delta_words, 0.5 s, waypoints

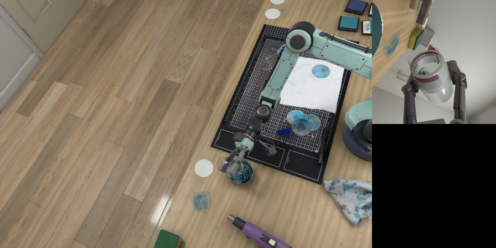R -17 845 298, -58 11 -81, 46 -77 -44, 42. Camera 956, -15 87 47, 99 17 0

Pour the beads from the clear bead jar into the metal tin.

R left 12 down 2 near 18 tipnear 12 cw 5 tipright 37 close 10
